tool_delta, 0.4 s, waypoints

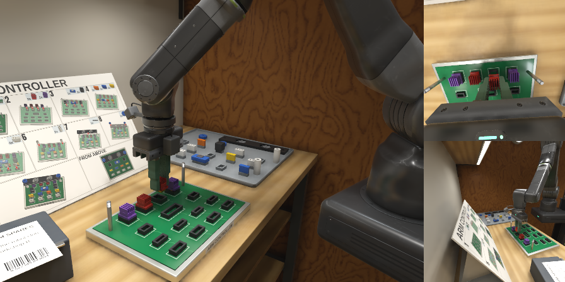R -104 310 620, 0 100 0, 53 0 85, 21. Base. Camera 375, 1 32 95, 100 -4 0

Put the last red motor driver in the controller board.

R501499521500500500479 B500500500
